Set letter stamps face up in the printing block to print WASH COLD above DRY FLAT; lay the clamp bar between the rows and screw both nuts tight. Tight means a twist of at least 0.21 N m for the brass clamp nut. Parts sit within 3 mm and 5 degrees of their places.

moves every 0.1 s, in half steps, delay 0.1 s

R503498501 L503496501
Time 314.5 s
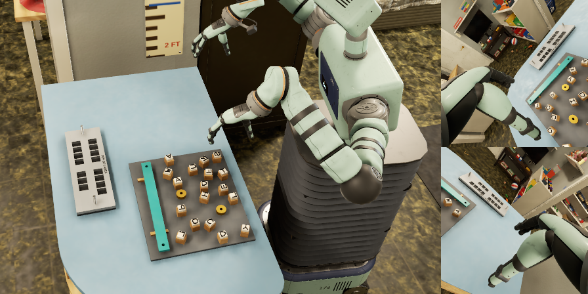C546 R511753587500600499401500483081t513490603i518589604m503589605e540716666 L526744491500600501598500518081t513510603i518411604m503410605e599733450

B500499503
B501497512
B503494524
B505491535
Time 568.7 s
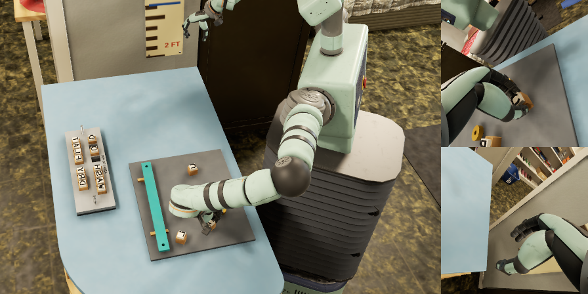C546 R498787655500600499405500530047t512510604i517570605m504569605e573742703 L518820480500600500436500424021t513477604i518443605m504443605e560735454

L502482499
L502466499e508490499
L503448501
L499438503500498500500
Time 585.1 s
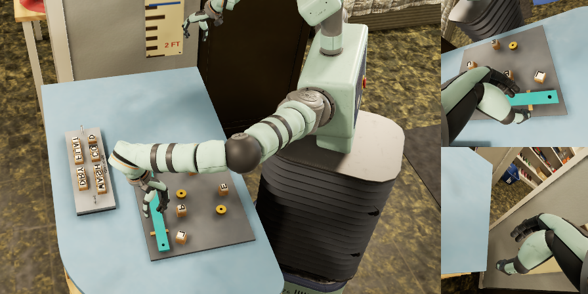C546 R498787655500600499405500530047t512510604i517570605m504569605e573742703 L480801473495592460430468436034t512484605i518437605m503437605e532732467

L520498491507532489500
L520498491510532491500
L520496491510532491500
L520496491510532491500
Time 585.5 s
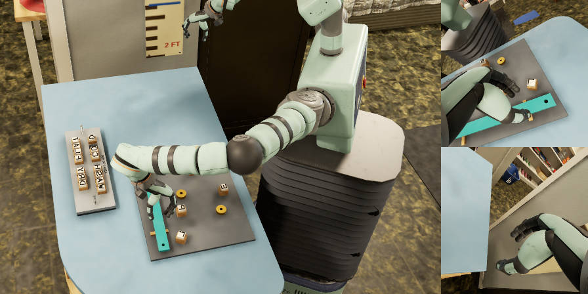C546 R498787655500600499405500530047t512510604i517570605m504569605e573742703 L484802471493594468414478454034t512484605i518437605m503437605e533733466

L520498491510534491500
L523500493512532490500
L523502495512532490500
L524502497512532490500
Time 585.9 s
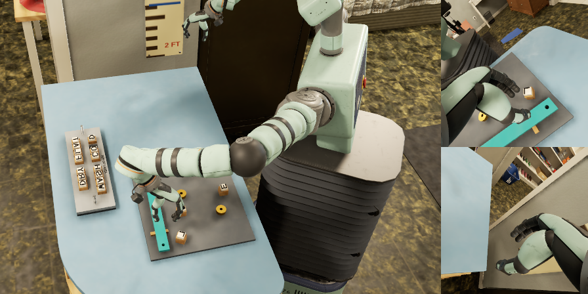C546 R498787655500600499405500530047t512510604i517570605m504569605e573742703 L488802470493597478404488477034t512484605i518437605m503437605e535733465

L524502497512532492500
L524502497512532492500
L524502497514532491500
L524502497514528491500
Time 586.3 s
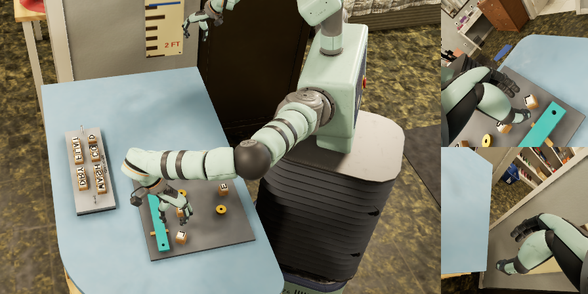C546 R498787655500600499405500530047t512510604i517570605m504569605e573742703 L493803469496599489400496501034t512484605i518437605m503437605e538733463

L523500499511524494500
L517498501509520495500
L513498500507514496500
hold
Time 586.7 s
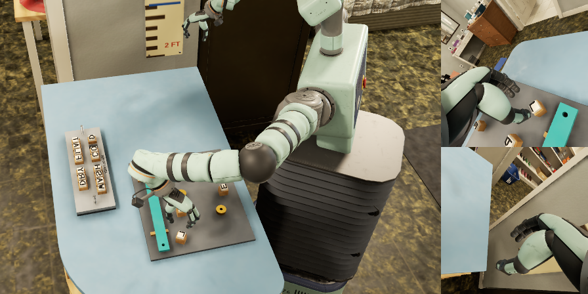C546 R498787655500600499405500530047t512510604i517570605m504569605e573742703 L498804469499600498402500520034t512484605i518437605m503437605e541733461

L504498501500502500500
hold
hold
L503504501
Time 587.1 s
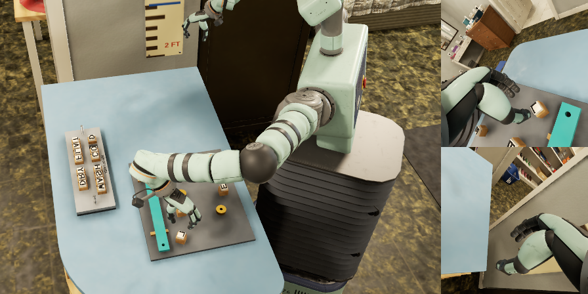C546 R498787655500600499405500530047t512510604i517570605m504569605e573742703 L498804468500600500403500524034t512484605i518437605m503437605e541733461

L502512499
L502520499
L501526502e484500509
L501530502
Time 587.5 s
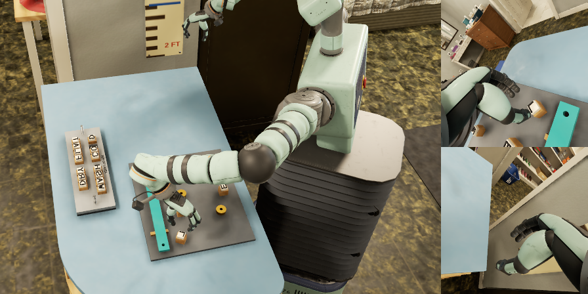C546 R498787655500600499405500530047t512510604i517570605m504569605e573742703 L498808468500600500403500523034t512484605i518437605m503437605e540734461

L500532500
L503532501
L503528501
L503522501
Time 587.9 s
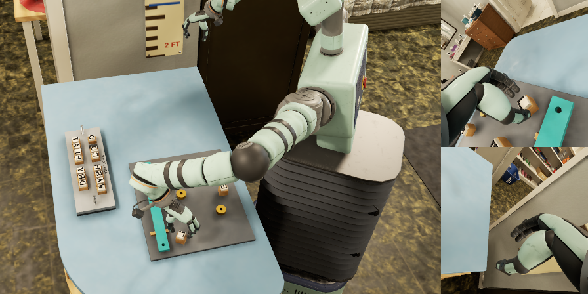C546 R498788655500600499405500530047t512510604i517570605m504569605e573742703 L498816468501600500403501523034t512484605i518437605m503437605e537735463

L503514501
hold
hold
L503496501
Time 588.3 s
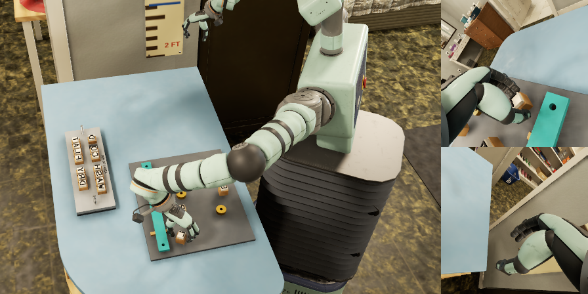C546 R498787655500600499405500530047t512510604i517570605m504569605e573742703 L498820468500600500403501523034t512484605i518437605m503437605e535737464

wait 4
L501496504
hold
L503496501
hold
hold
Lt500494500i500504500m500505500
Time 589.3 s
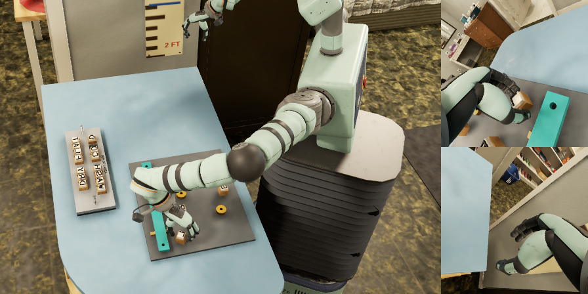C546 R498787655500600499405500530047t512510604i517570605m504569605e573742703 L498820469500600500403500523034t512484605i518437605m503437605e535737464

hold
Li500504500
Lt500495500i500504500m500505500
Lt500495500i500504500m500505500
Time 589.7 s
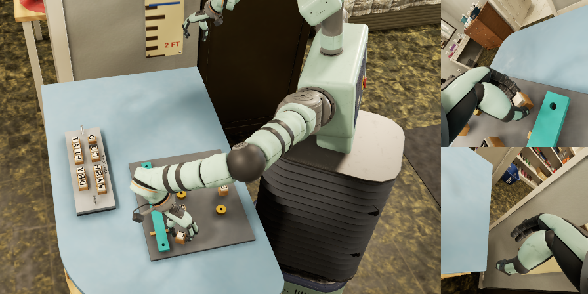C546 R498787655500600499405500530047t512510604i517570605m504569605e573742703 L498820469500600500403500523025t513479605i518441605m503442605e535737464

Lt500500499i500504500m500499500
Lt500495498i500502499m500501499
Lt501487496i500506498m500503498
Lt502479494i499510497m500507498
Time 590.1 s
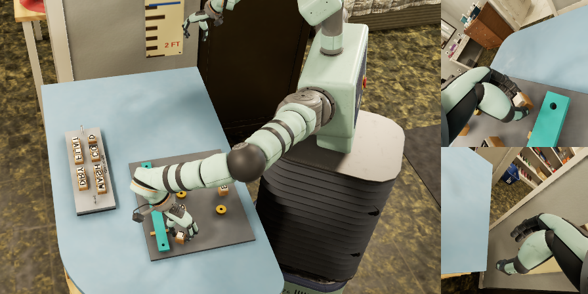C546 R498787655500600499405500530047t512510604i517570605m504569605e573742703 L498820469500600500403500523023t512478604i518443605m503442605e535737464

Lt502480494i499512497
hold
L503488501i500513496m501507497
L503472501
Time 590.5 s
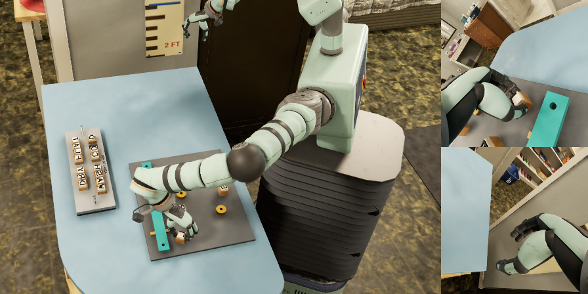C546 R498787655500600499405500530047t512510604i517570605m504569605e573742703 L498820469500600500403500523021t513476604i517443605m503443605e535737464

L503456501
L503440501499500503500
L495442504495492504500
L485460505489478506500
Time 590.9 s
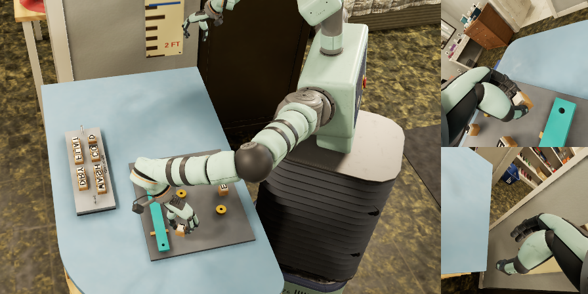C546 R498787655500600499405500530047t512510604i517570605m504569605e573742703 L498809469499600499403499523021t513476604i518443605m504443605e539734462

L479476507485470507500
L478480509485468507500
L478480511486468509500
L480484510487468511500
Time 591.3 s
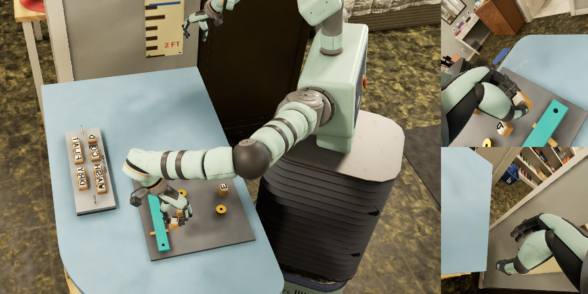C546 R497788655500600499405500530047t512510604i517570605m504569605e573742703 L492804470495599488400495500021t513476604i518443605m504443605e537733463

L481488512488468510500
L481488512488466510500
L481490512488466510500
L481490514488468510500
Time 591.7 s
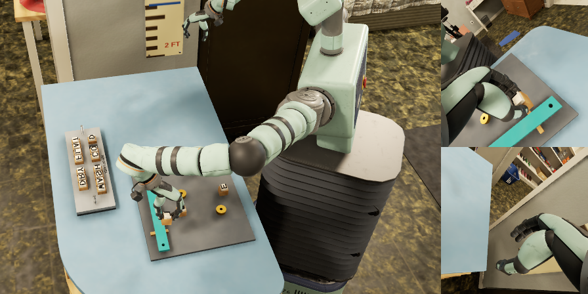C546 R498787655500600499405500530047t512510604i517570605m504569605e573742703 L487802472492597477404487475021t513476604i518443605m504443605e535733465

L481490514488468510500
L483492514489466512500
L483494514491466511500e487494512
L484494516493466511500
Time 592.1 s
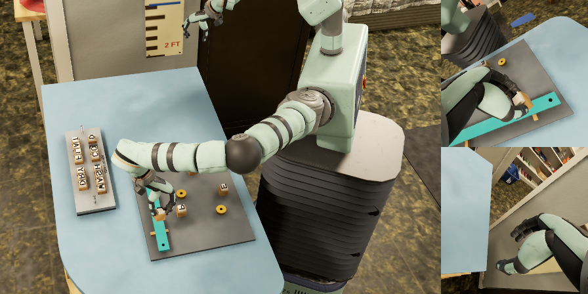C546 R498787655500600499405500530047t512510604i517570605m504569605e573742703 L483801474492594466415476453021t513476604i518443605m504443605e533733467

L482496516491466511500
L484496516491466511500
L486496517493468511500
L487496519493468513500
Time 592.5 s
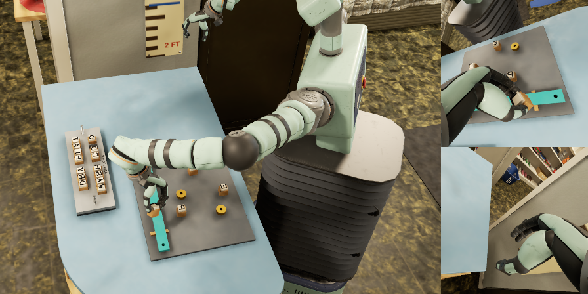C546 R498787655500600499405500530047t512510604i517570605m504569605e573742703 L478801477495591458432466435021t513476604i518443605m504443605e531732468

L485496519493466513500
L485496517495466512500
L485496519495466512500
L485496519495466512500
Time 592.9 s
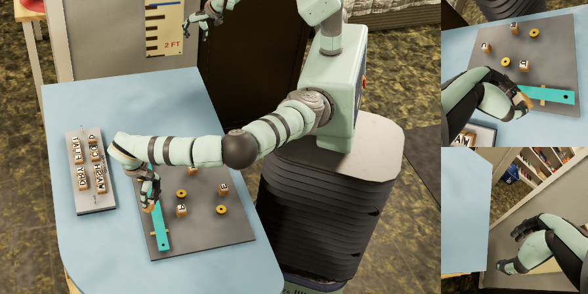C546 R498787655500600499405500530047t512510604i517570605m504569605e573742703 L474801481499588453455458421021t513476604i518443605m504443605e530732469

L485496519495466512500
L484496522496466514500
L484496522496466514500
L486496523495466512500
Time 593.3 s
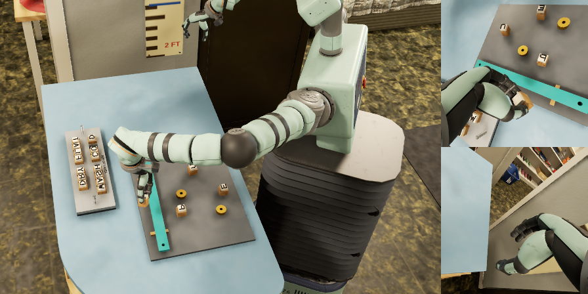C546 R498787655500600499405500530047t512510604i517570605m504569605e573742703 L470801485503587450481452414021t513476604i518443605m504443605e530731469

L486496523496468514500e492492509
L484496522498468513500
L482496523498466513500
L483496524498466513500
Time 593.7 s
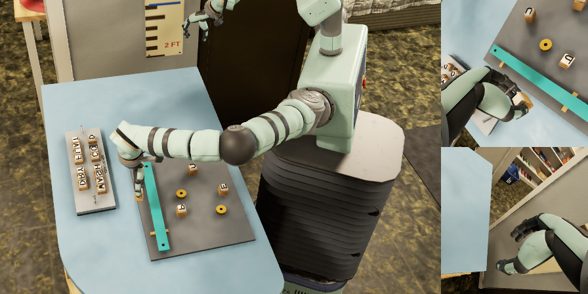C546 R498787655500600499405500530047t512510604i517570605m504569605e573742703 L466801490509586449509449415021t513476604i518443605m504443605e529730470

L483494524500466513500
L483494524500466515500
L483496526499466515500
L482496529500466513500
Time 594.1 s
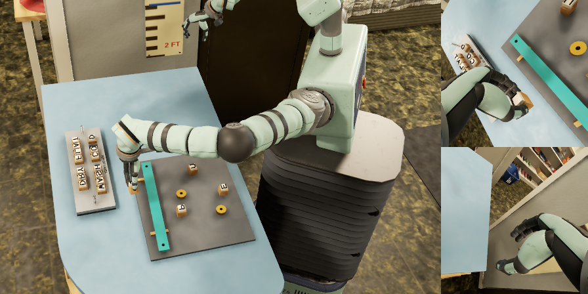C546 R498787655500600499405500530047t512510604i517570605m504569605e573742703 L462801496513586451536450421021t513476604i518443605m504443605e528729472

L482496529500466515500
L482496529500466515500
L480496529502468514500
L478496530502468514500
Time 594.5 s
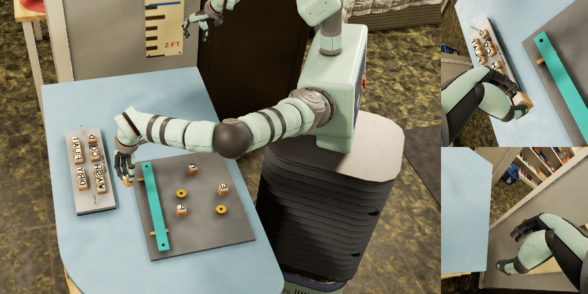C546 R498787655500600499405500530047t512510604i517570605m504569605e573742703 L457801502517588456561455434021t513476604i518443605m504443605e526728474

L477496533502466514500e479488528
L475494535502466514500
L475494535503466516500
L476496537503468516500
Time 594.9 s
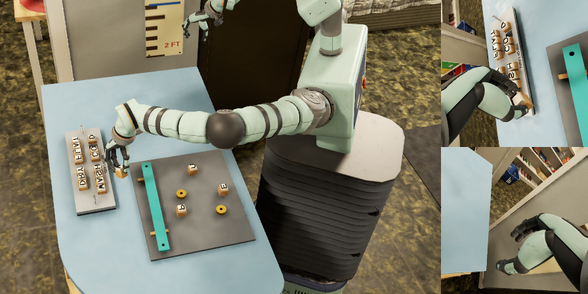C546 R498787655500600499405500530047t512510604i517570605m504569605e573742703 L451800509519591462580464452021t513476604i518443605m504443605e522726479

L474496538505468515500
L474496538507468515500
L473498542507468515500
L472500545507468517500
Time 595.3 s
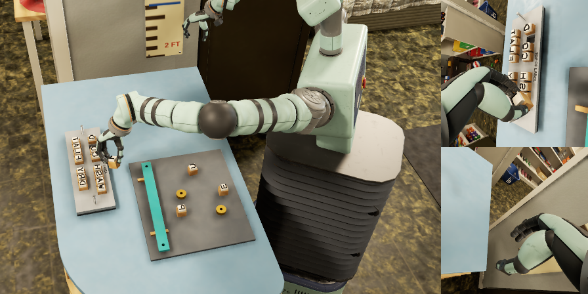C546 R498787655500600499405500530047t512510604i517570605m504569605e573742703 L445801518517594470593475473021t513476604i518443605m504443605e517725486

L469500548509468516500
L468500550509468516500
L466502553511468515500e471516547
L466502553514468517500
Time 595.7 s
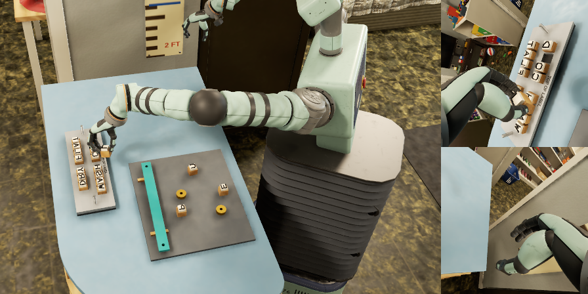C546 R498788656500600499405500530047t512510604i517570605m504569605e573742703 L437801529512597480599487496021t513476604i518443605m504443605e512725495

L469506554514470517500t503481494m499506499
L468512556514470517500
L466512557515472514500
L471512553514476512500
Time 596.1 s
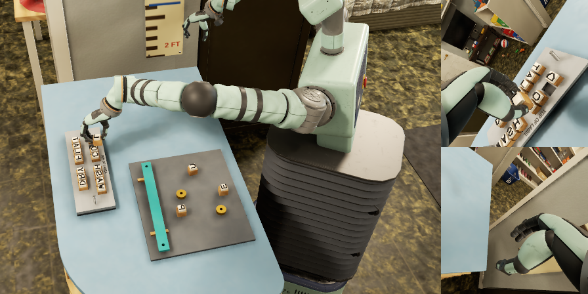C546 R498787655500600499405500530047t512510604i517570605m504569605e573741703 L429804542504600493598497519021t513476604i518443605m503443605e506728507

L480516538511482509500
L492524515506490506500
L501524502
L504518499
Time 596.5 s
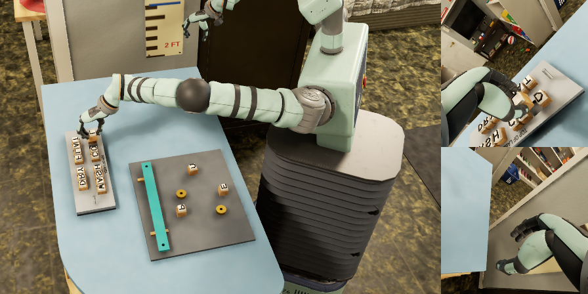C546 R498788656500600499405500530047t512510604i517570605m504569605e573741703 L425809549499600500595501530021t514476604i518443605m503443605e503733515

L504510499
hold
hold
hold
hold
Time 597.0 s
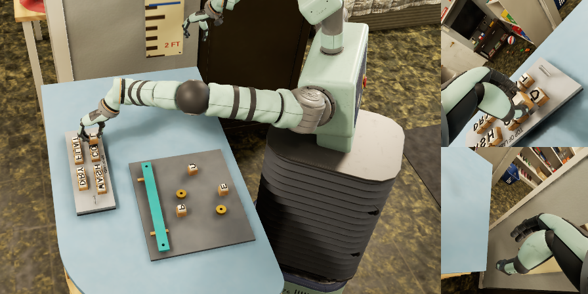C546 R498788656500600499405500530047t512510604i517570605m504569605e573741703 L425811549499600500595501530021t514476604i518443605m503443605e502735516

Lt501481494m501506498
L503496497
hold
hold
hold
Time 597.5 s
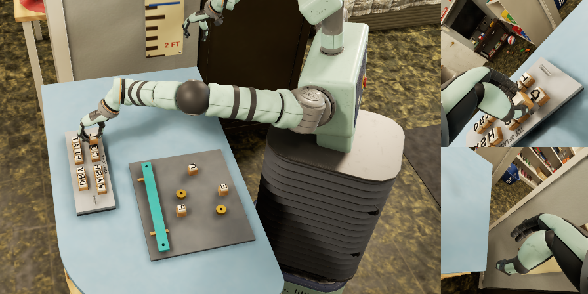C546 R498788656500600499405500530047t512510604i517570605m504569605e573741703 L425811549499600500595501530021t513477604i518443605m504443605e503735515

L502502499500502500500
L499508498
L501512496499502498500
L501514496499504498500
L502512499
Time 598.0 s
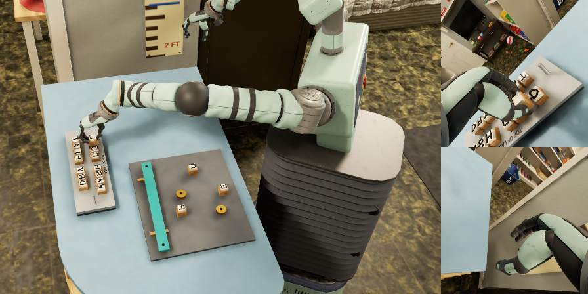C546 R498788656500600499405500530047t512510604i517570605m504569605e573741703 L425814548500600500596500529021t513477604i518443605m504443605e502737515

L503510501
hold
hold
hold
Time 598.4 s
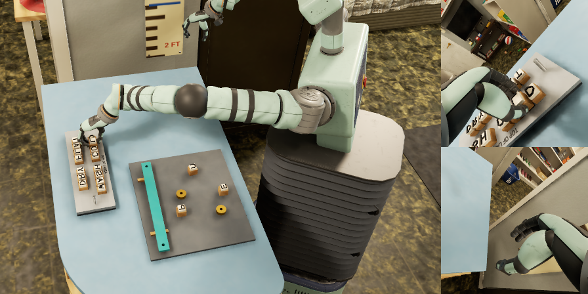C546 R498788656500600499405500530047t512510604i517570605m504569605e573741703 L424816549500600500596500527021t513477604i518443605m504443605e502739516

hold
L502498499
L502500499
L504500499
L504500499
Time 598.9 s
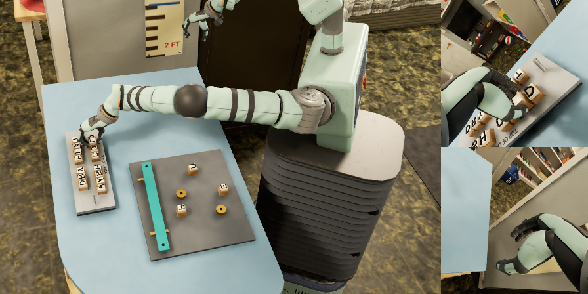C546 R498788656500600499405500530047t512510604i517570605m504569605e573741703 L424817549500600500596500527021t513477604i518443605m504443605e502739516

hold
L502498499
L502500499t500481494m500507497
L504500499
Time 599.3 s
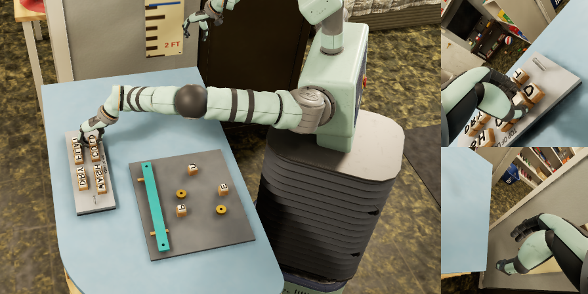C546 R498787656500600499405500530047t512510604i517570605m504569605e573741703 L424817548500600500596500528021t513477604i518443605m504443605e502739516

L504500499
hold
L504500499
L504500499
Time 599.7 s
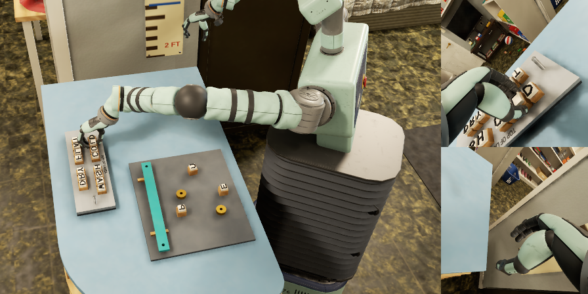C546 R498788656500600499405500530047t512510604i517570605m504569605e573741703 L424818548500600500596500528021t512477604i518444605m503443605e502740516

L502500499
L502500499
L504500499
L504500499
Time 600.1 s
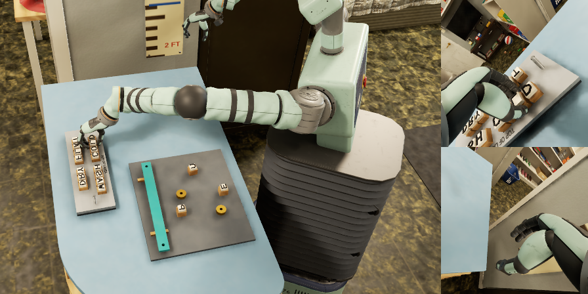C546 R498787656500600499405500530047t512510604i517570605m504569605e573741703 L424819548500600500596500528021t512477604i518444605m503443605e502740516

hold
L504500499
hold
L502500499
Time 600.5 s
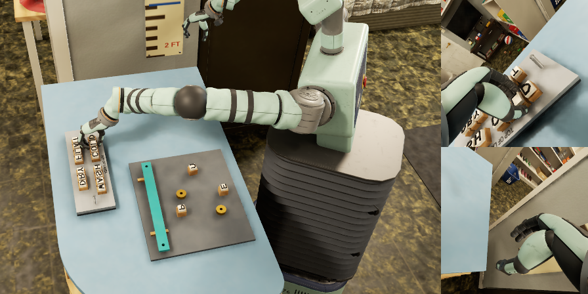C546 R498788656500600499405500530047t512510604i517570605m504569605e573741703 L424819548500600500596500528021t512477604i518444605m503443605e501740516

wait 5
L502498499t501490498i500506499m500503499
Lt501500500i500501500m500501500
Lt500501500i500499500m500499500
Lt500501500i500498500m500498500
Lt500501500i500497500m500497500
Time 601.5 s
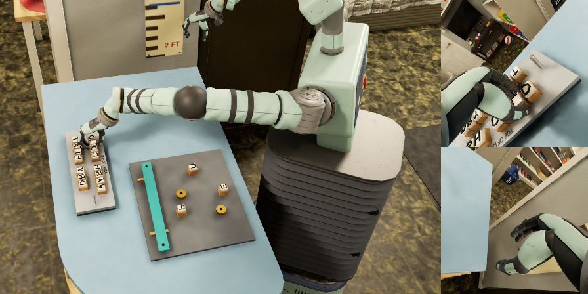C546 R498788656500600499405500530047t512510604i517570605m504569605e573741703 L424820548500600500596500528024t513479605i518443605m503443605e501741517

L504496499t500502500i500497500m500497500
hold
Li500501500m500499500
hold
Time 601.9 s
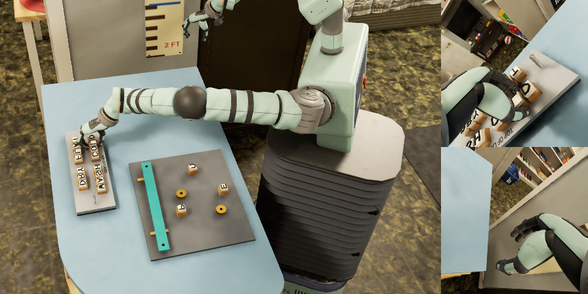C546 R498787656500600499405500530047t512510604i517570605m504569605e573741703 L424820548500600500596500528028t512481605i518440605m503440605e501741516

hold
L502494499t500502500
L502490499
L504482499i500499500
L504474499
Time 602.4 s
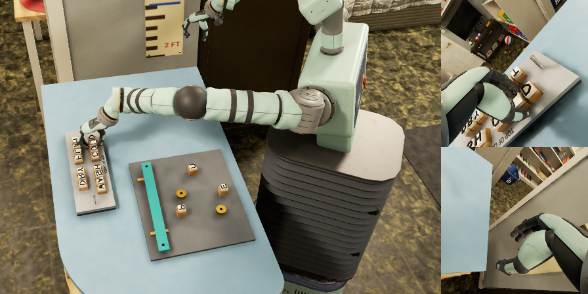C546 R498788656500600499405500530047t512510604i517570605m504569605e573741703 L424819548500600500596500528029t512482605i518441605m503440605e501740516

L504470499i500498500
L504468499
L502474499m500499500
L502486499
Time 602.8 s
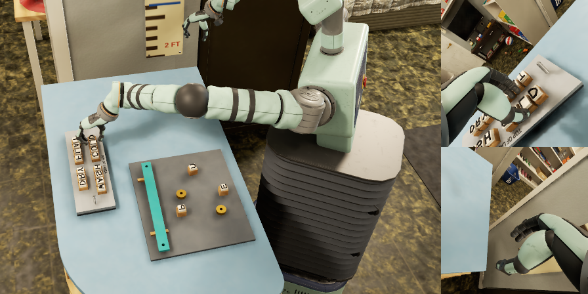C546 R498787656500600499405500530047t512510604i517570605m504569605e573741703 L425813548500600500596500528030t512483605i518440605m503440605e502737515

hold
hold
R498500488 L506484498
R492506475 L511470496
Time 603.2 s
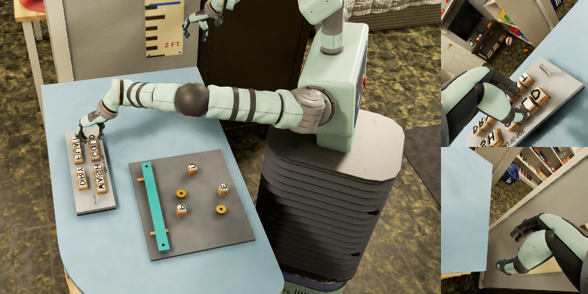C546 R498788656500600499405500530047t512510604i517570605m504569605e573741703 L424812548500600500596500527031t512483605i518439605m503439605e502736515

R486512462 L519464494501506502500
R480516452t500502500i500498500m500498500 L527462493501514502500t500503500i500497500m500497500
R476518443501502502500t501506500i500497500 L534472489502520499500t500506500i500494500m500494500
R474522437t500502500i500498500 L538486488501526497500i500494500
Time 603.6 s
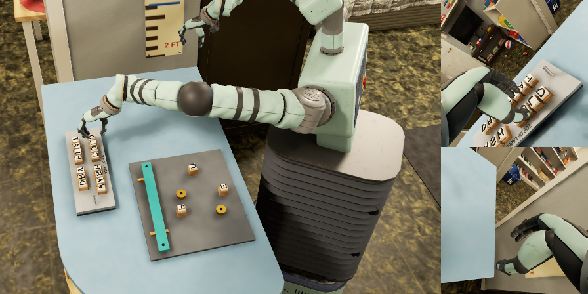C546 R494791648500600499405501530047t512510604i517569605m504569605e566743698 L428805548499600500597501523032t512483605i518439605m503438605e505731509

R474524433502502499500t500506500i500496500m500498500 L541492489500530500500
R474522433t500498500i501500500m500499500 L541496489500532500500e517490461
R475520434t500498500 L541496489500530500500
R475520434i500501500 L541496489500530500500
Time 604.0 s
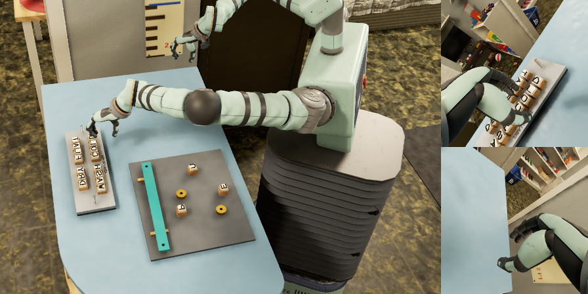C546 R488796633501600500405501531039t513514604i518566605m504567605e554746687 L436804545499600501600501501043t512488605i518433605m503433605e509727498

R475522434499502503500 L541498489499530498500
R473520435 L541496489501530497500
R475520441 L543498489501526497500
R478520450 L543504489500520500500
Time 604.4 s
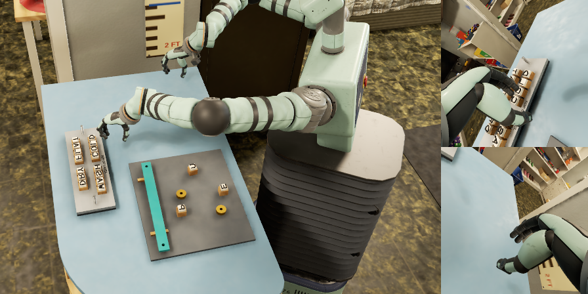C546 R481802618500600500405500532043t513511604i518567605m504567605e544750674 L444803543499600501597501477043t512488605i518433605m503433605e514727489

R483514461 L537508490500512500500
R489508472 L531508492
R496502487 L518504498
R501498497
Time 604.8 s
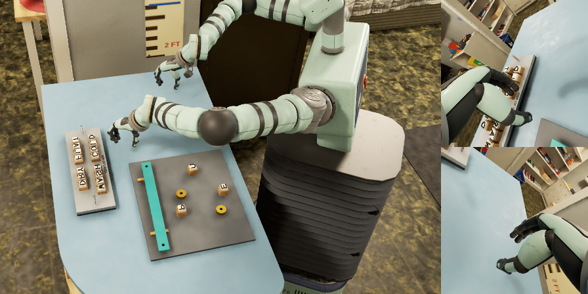C546 R477806609500600500405500532043t513511604i518567605m504567605e540753665 L452805540499600501595501468043t512488605i518433605m503433605e518727482

hold
R503496501500502500500
R503496501
hold
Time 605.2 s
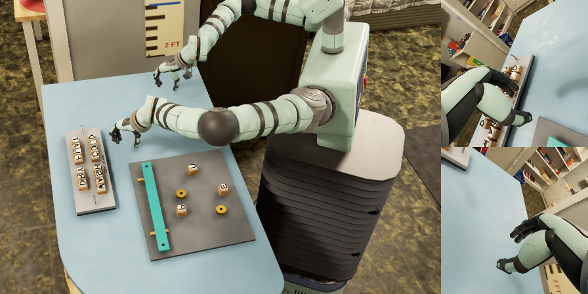C546 R476806609500600500406500533043t513511604i518567605m504567605e540753664 L453806540500600501595501468043t512488605i518433605m503433605e518727482

hold
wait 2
R503496503 L503496503
hold
hold
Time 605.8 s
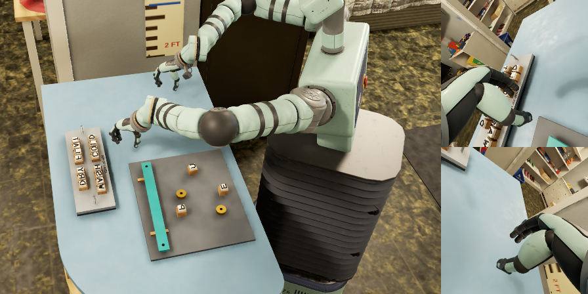C546 R476806609500600500406500533043t513511604i518567605m504567605e540753664 L453806540500600501595501468043t512488605i518433605m503433605e518727482

hold
B500500503
B502499512
B504498526
